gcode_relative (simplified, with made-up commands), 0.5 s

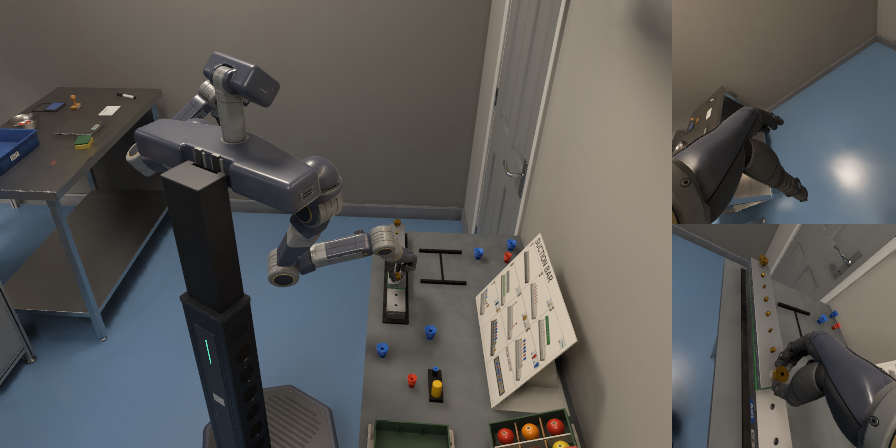R 352 -301 933, 0 0 -100, 100 -4 0, 18, tips 15 29 124, 24 63 126, 6 63 126, -10 40 66, -21 39 59. L 426 451 1184, 0 -1 -100, -82 -57 0, 96, tips 15 12 123, 21 -106 124, 4 -106 125, -13 -107 122, -28 -104 102. Base. Camera -813 -926 2023, 67 49 -56, 58 -81 -2

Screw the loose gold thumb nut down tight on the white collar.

T1 G91 G1 X0.7 Y0.5 Z-1.6 A-0.2 B0.7 C-46.4 S2.6
T1 M100 (thumb) 1.0 4.7 -2.4
T1 M100 (index) -0.7 -2.0 -1.1
T1 M100 (middle) -1.0 -3.0 -1.2
T1 M100 (ring) 0.1 -0.1 -3.7
T1 M100 (little) 1.0 1.1 -2.9
T2 G91 G1 X-0.1 Y0.4 Z-0.1
